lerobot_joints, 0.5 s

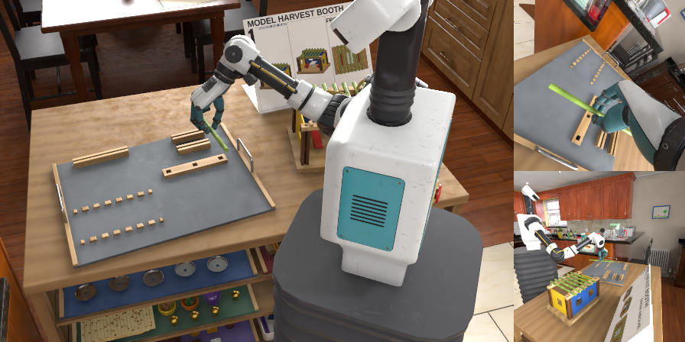R joints 26 39 92 65 -90 -40, 505 -373 168, 0 0 -100, 67 74 0, 8, tips 15 35 124, 23 58 126, 7 58 125, -10 42 58, -22 42 52. Torso joints 455. Base. Camera -110 762 1076, 30 -71 -64, -93 -38 -2
{"j1.pos": 26.2, "j2.pos": 38.8, "j3.pos": 91.9, "j4.pos": 65.0, "j5.pos": -90.0, "j6.pos": -40.1, "grip.pos": 8, "thumb_x.pos": 15.1, "thumb_y.pos": 35.1, "thumb_z.pos": 124.0, "index_x.pos": 23.2, "index_y.pos": 57.8, "index_z.pos": 125.5, "middle_x.pos": 6.7, "middle_y.pos": 58.2, "middle_z.pos": 125.2, "ring_x.pos": -9.8, "ring_y.pos": 41.6, "ring_z.pos": 57.6, "little_x.pos": -21.7, "little_y.pos": 41.5, "little_z.pos": 51.8, "t1.pos": 454.6, "forward.pos": 0.0, "left.pos": 0.0, "turn_left.pos": 0.0}

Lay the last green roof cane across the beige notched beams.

{"j1.pos": 25.2, "j2.pos": 49.8, "j3.pos": 90.2, "j4.pos": 76.9, "j5.pos": -89.1, "j6.pos": -42.9, "grip.pos": 0, "thumb_x.pos": 15.7, "thumb_y.pos": 42.0, "thumb_z.pos": 122.0, "index_x.pos": 22.8, "index_y.pos": 54.9, "index_z.pos": 124.2, "middle_x.pos": 6.5, "middle_y.pos": 54.7, "middle_z.pos": 123.8, "ring_x.pos": -9.9, "ring_y.pos": 41.4, "ring_z.pos": 57.8, "little_x.pos": -21.2, "little_y.pos": 40.7, "little_z.pos": 52.5, "t1.pos": 454.6, "forward.pos": 0.0, "left.pos": 0.0, "turn_left.pos": 0.0}
